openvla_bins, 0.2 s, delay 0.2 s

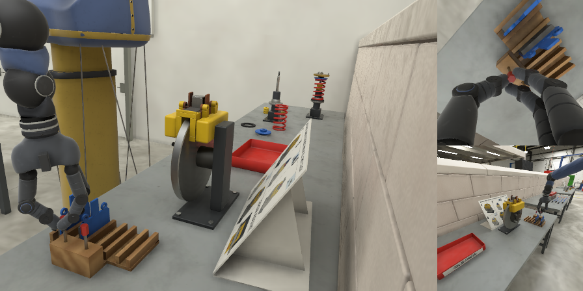R -311 145 632, 4 94 33, 92 -17 36, 0, tips 0 -12 176, 15 13 179, -15 1 174. Base. Camera 463, 6 -95 -31

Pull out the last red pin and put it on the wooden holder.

128 128 128 128 128 128 0 128 126 129 128 128 128 128 128 128 128 128 128
